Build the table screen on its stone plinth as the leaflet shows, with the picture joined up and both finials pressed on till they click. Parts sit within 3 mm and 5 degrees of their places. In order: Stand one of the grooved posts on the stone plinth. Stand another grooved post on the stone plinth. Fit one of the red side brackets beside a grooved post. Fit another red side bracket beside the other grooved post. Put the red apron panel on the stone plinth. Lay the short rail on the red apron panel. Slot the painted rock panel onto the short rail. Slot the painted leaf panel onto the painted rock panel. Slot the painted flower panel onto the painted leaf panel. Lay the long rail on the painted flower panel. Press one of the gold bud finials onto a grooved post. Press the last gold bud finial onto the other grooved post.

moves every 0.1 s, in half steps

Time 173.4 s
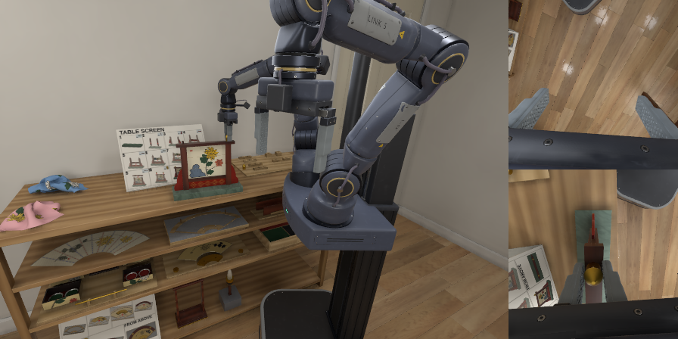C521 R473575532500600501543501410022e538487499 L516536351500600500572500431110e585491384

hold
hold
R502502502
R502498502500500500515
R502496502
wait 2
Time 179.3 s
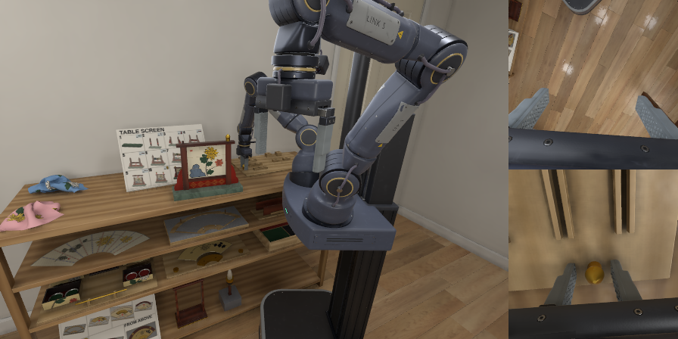C521 R490634597500600500543500410042e504514550 L516535352500600500572500431110e585491384

hold
hold
hold
hold
R502484500500500500497
R501466496e507480482
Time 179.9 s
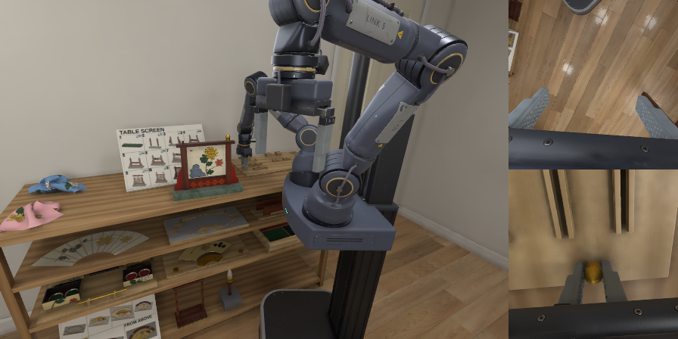C521 R490632597501600500544500410022e505513550 L515535352500600500572500431110e585491384

R496446489
R488434480
R474426466
R461424450e517462438
R450424436
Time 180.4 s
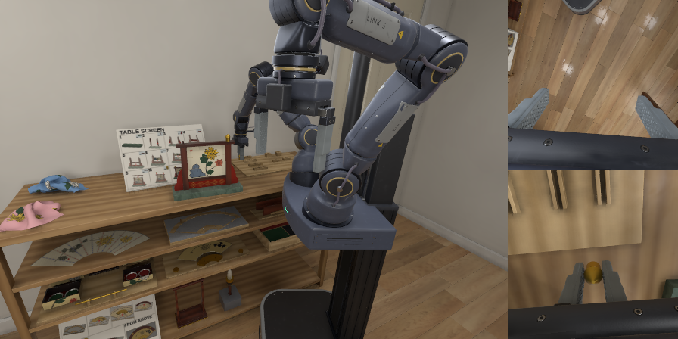C521 R484615588500600501543500410022e509504539 L516535352500600500572500431110e585491384

R447426430
R445428431
R445428433
R450432434e512484443
R449432432
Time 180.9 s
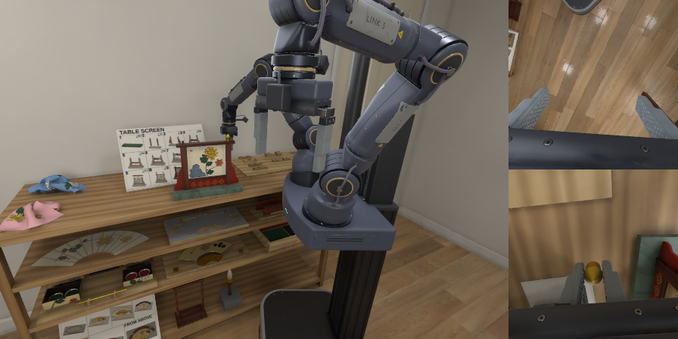C521 R470596571500600501543500410022e514497523 L516535352500600500572500431110e585491384

R447432428500500498500
R445432429
R445432429
R447434428
R446436424
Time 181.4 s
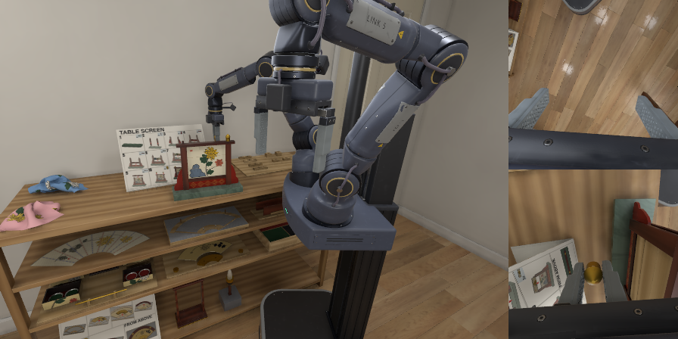C521 R456579552501600501543500410022e517495512 L516535351500600500572500431110e586491384

R444438423e491510463
R439438419498500502500
R439442419
R442454423
R439462419
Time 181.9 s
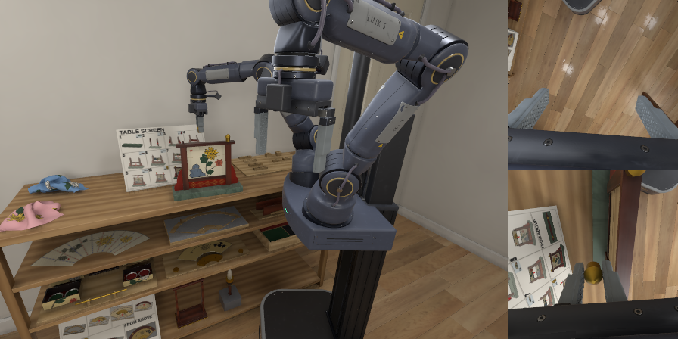C521 R440565531501600501543500410022e513498504 L516535351500600500572500431110e586491384

R437478418e458540471
R438492416
R451516431
R465530453
R482530479
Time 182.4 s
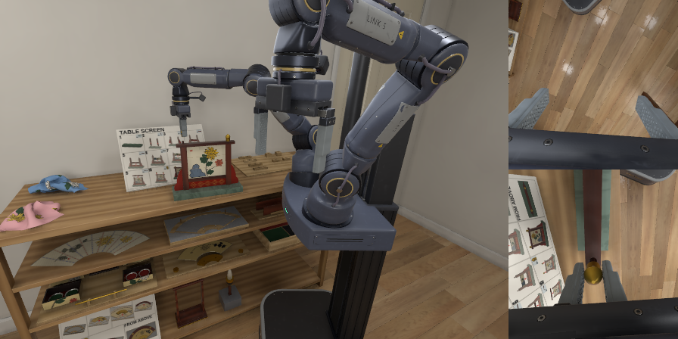C521 R427568514501600501543500410022e504508498 L516536351500600500572500431110e586491384

R493518495
R500510502
R502506502
hold
hold
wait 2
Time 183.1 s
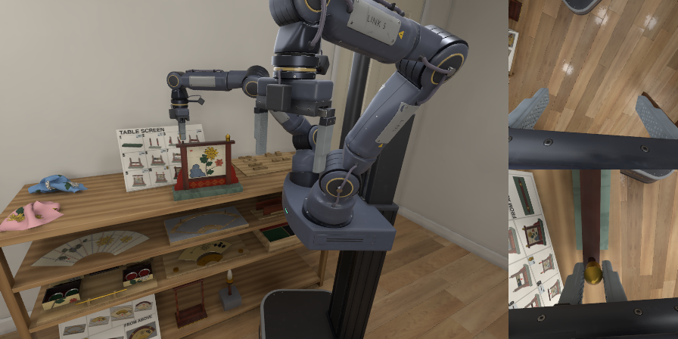C521 R427570514501600500543500410022e503509497 L516536351500600500572500431110e586491384

hold
R503498504
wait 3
R503500504
R503504504
R503506504500500502500
R503506504
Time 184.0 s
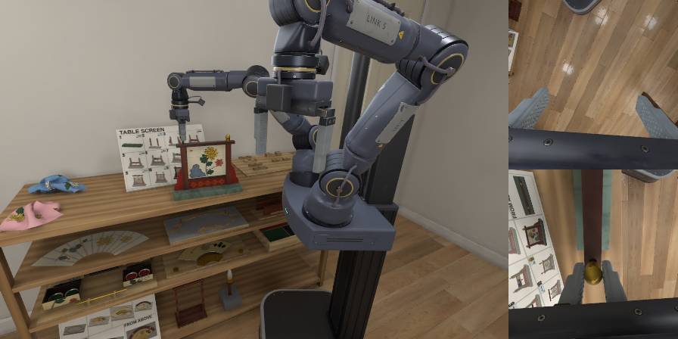C521 R427571514500600501543501410022e503509497 L516536351500600500572500431110e586491384

R503504504
R503504504
R502504502
R502506502
R500508502
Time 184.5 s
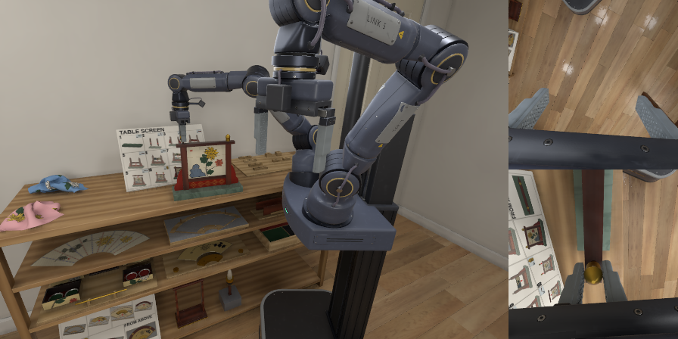C521 R427573514500600501543501410022e503509497 L516536351500600500572500431110e586491384

R503510504
R503510504
R502512502
R500510502
R503510504
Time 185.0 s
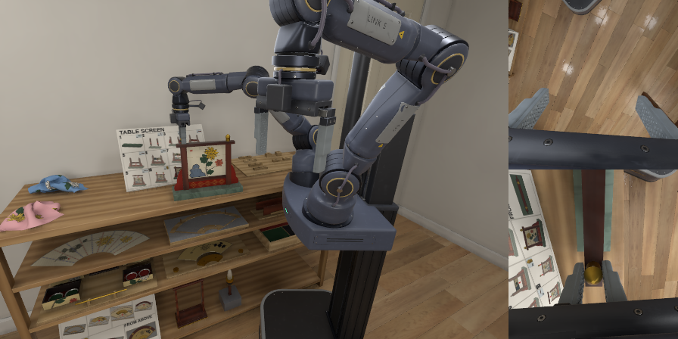C521 R426575514500600501543501410022e503509497 L516535351500600500572500431110e586491384

R503510504
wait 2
R502504502
R502502502500500500515
R502500502
hold
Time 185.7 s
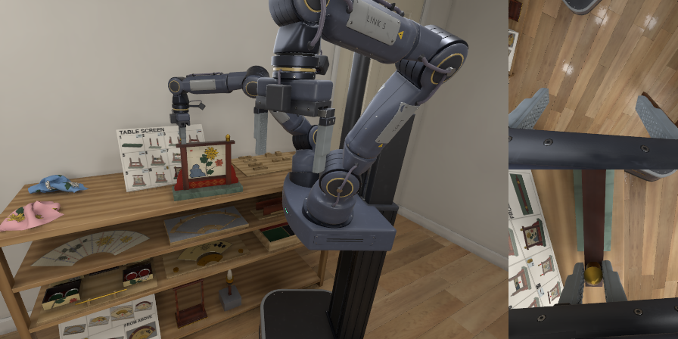C521 R426575514499600501543501410029e503509497 L516536351500600500572500431110e585491384

hold
hold
hold
R503494504
R505474503
R506452501
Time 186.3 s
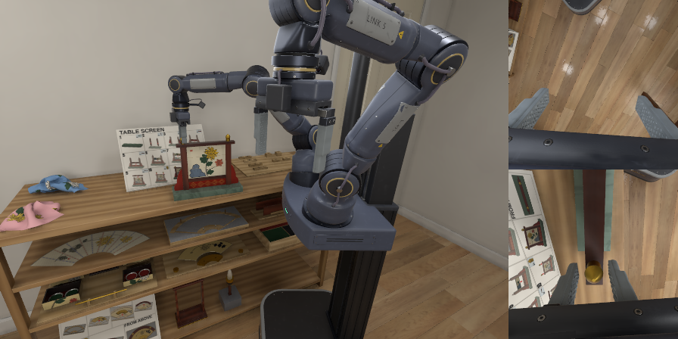C521 R427572515499600501543501410037e503509497 L516536351500600500572500431110e586491384

R515440493e512488500
R528440485
R553446466
R577452452
R589466443e585448466
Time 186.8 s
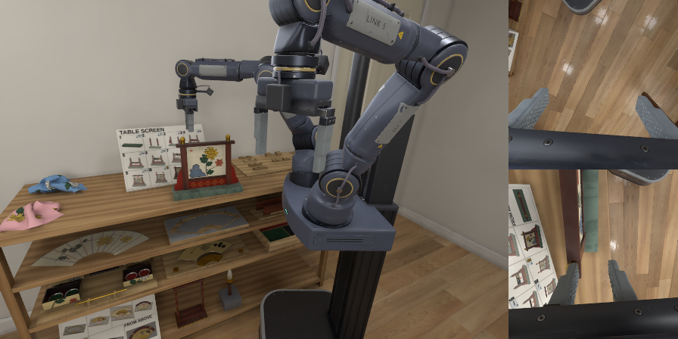C521 R438558507499600500543501410037e514501495 L516535351500600500572500431110e586492384

R589480443
R568494457500500498500
R546498474
R521500492
hold
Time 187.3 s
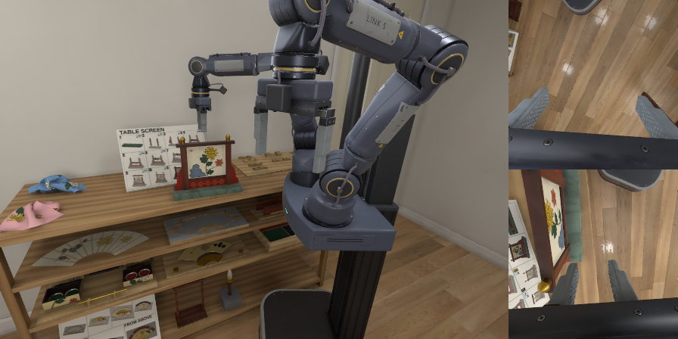C521 R451557499500600500543501410037e529493490 L516536351500600500572500431110e585491384

hold
R502498502
hold
hold
hold
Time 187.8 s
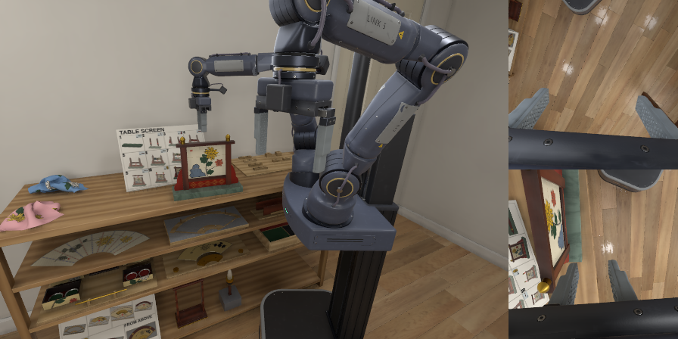C521 R451557498500600500543500410037e529493490 L516536351500600500572500431110e585491384

hold
hold
hold
hold
hold
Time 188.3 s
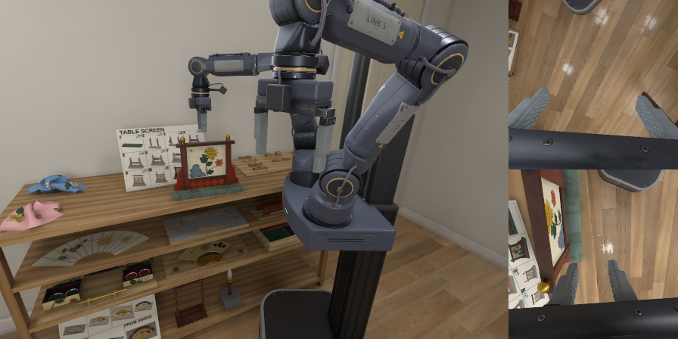C521 R451557498500600500543500410037e529493490 L516536351500600500572500431110e585491384

done
